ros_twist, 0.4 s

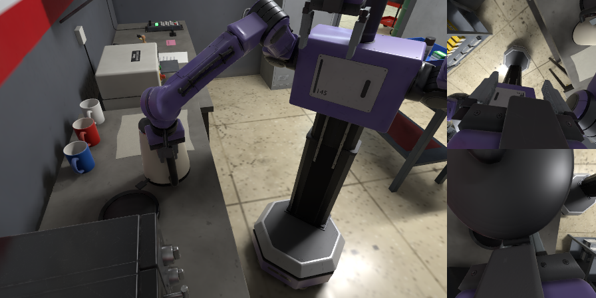R 577 -355 1077, -12 -19 -97, -83 56 0, 28. L 358 -34 1395, 0 0 -100, 0 -100 0, 94. Camera 977 100 1613, -63 -41 -66, -55 84 0

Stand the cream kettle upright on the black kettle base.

right_twist: {linear: {x: 0.068, y: 0.023, z: 0.000}, angular: {x: 0.00, y: 0.00, z: 0.71}}
right_gripper: {position: 0.000}
left_twist: {linear: {x: 0.000, y: 0.001, z: 0.000}, angular: {x: 0.00, y: 0.00, z: 0.00}}
left_gripper: {position: 0.094}
